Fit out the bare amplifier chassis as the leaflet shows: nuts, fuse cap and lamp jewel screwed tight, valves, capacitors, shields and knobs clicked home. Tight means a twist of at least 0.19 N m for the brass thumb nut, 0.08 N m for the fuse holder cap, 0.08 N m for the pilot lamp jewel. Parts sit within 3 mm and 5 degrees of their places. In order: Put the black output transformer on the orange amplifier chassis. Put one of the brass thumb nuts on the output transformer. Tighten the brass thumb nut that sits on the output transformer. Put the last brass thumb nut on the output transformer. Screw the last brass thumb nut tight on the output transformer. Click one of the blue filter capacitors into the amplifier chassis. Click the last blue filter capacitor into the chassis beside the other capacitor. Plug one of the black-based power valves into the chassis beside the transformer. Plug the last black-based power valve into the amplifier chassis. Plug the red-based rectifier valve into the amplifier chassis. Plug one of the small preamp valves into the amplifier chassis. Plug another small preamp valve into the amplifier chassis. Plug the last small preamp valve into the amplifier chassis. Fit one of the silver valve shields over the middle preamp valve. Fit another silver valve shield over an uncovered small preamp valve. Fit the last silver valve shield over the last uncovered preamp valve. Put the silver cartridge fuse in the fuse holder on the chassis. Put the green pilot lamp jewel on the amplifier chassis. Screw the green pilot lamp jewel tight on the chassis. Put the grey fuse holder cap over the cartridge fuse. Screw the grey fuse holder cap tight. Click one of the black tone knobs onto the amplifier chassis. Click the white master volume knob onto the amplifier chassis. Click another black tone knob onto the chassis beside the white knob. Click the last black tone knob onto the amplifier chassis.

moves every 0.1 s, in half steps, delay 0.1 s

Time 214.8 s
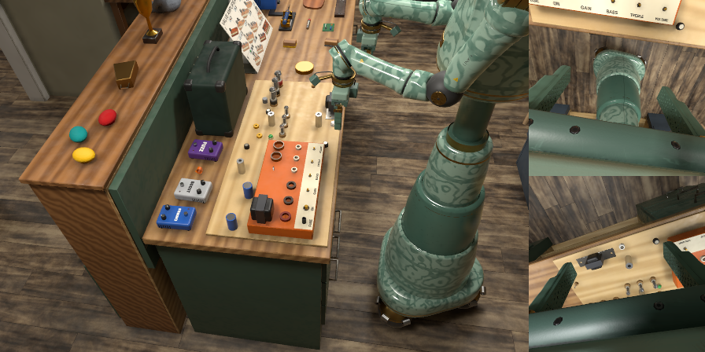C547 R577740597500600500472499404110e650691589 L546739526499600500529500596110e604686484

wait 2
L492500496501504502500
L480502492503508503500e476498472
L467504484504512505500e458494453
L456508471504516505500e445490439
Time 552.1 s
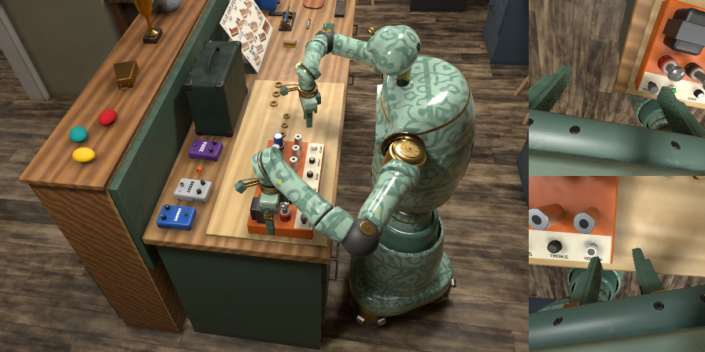C547 R523783575499600499487500599039e545740640 L489764450499600500519500598110e541732405

R513494618
R511494619
R511494615
R511494606
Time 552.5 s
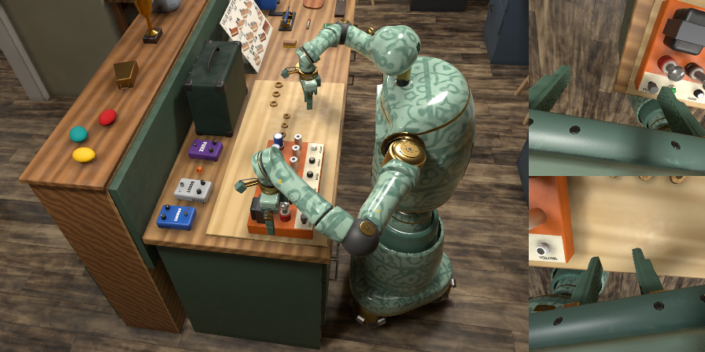C547 R525781600499600499487500599039e563741656 L489764450499600500519500598110e541732405

R509496582
R507498559
R501500530
R501500511
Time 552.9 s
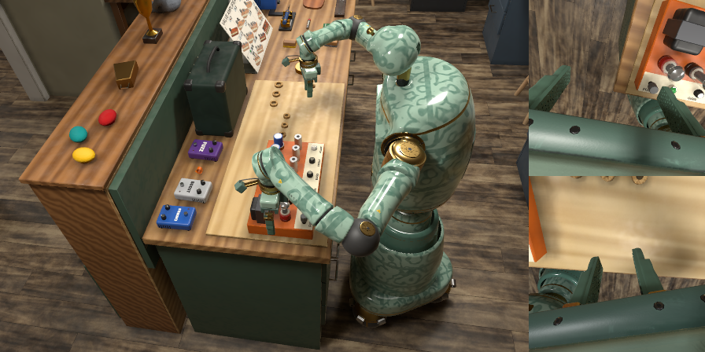C547 R526780615500600500487500599039e576741663 L489764450499600500519500598110e541732405

hold
hold
hold
hold
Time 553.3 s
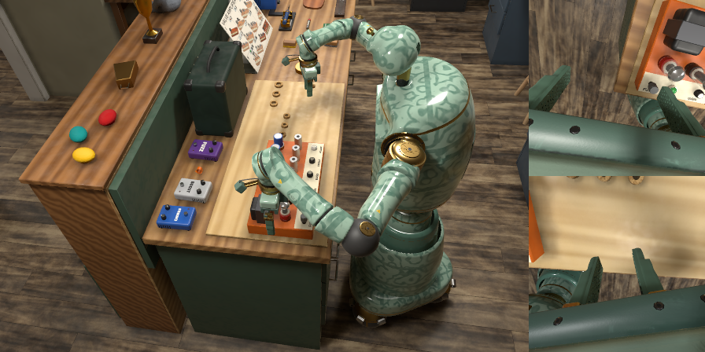C547 R526780616500600500487500599039e577741664 L489764450499600500519500598110e541732405

hold
hold
hold
hold
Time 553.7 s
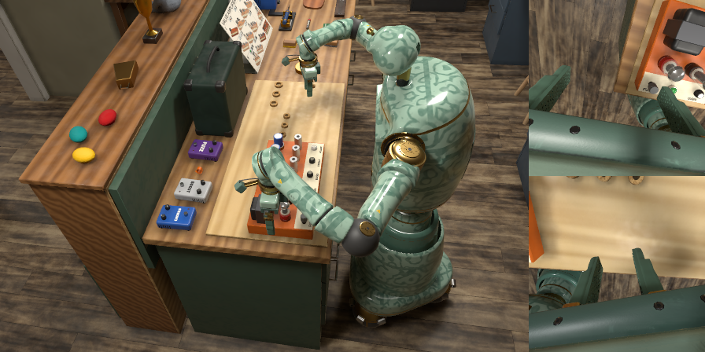C547 R526780616500600500487500599039e577741664 L489764450499600500519500598110e541732405

done
